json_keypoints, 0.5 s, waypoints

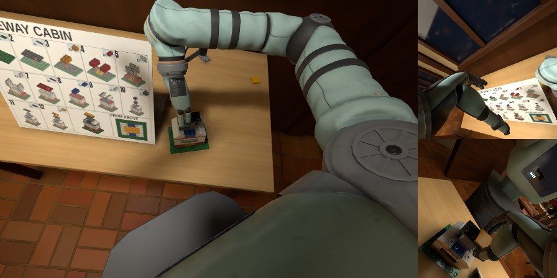R 392 -140 851, 0 0 -100, -95 31 1, 42, tips 12 12 104, 18 67 105, 3 67 105. L 468 3 1178, 0 0 -100, -100 0 0, 81, tips 13 10 103, 18 -89 104, 3 -90 105. Base. Head -30 55. Camera 162 -37 1267, 31 -29 -91, -49 -87 11
{"right": {"points": [392.3, -140.4, 970.7, 421.4, -149.5, 850.5, 362.1, -130.4, 850.8], "thumb": [12.4, 12.0, 104.5], "index": [17.5, 66.8, 105.4], "middle": [3.3, 66.8, 105.4]}, "left": {"points": [467.6, 3.1, 1298.1, 417.4, 3.2, 1178.0, 518.0, 3.3, 1178.1], "thumb": [12.7, 10.3, 103.3], "index": [17.8, -89.0, 104.3], "middle": [3.4, -89.5, 105.2]}, "base": [0.0, 0.0, 0.000], "head": [-0.524, 0.960]}

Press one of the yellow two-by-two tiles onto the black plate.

{"right": {"points": [392.6, -140.5, 981.1, 421.9, -149.6, 861.0, 362.4, -130.4, 861.3], "thumb": [12.5, 12.0, 104.5], "index": [17.5, 66.9, 105.4], "middle": [3.3, 66.9, 105.4]}, "left": {"points": [467.6, 3.2, 1298.1, 417.4, 3.3, 1178.0, 518.0, 3.4, 1178.1]}, "base": [0.0, -0.1, 0.000], "head": [-0.522, 0.959]}
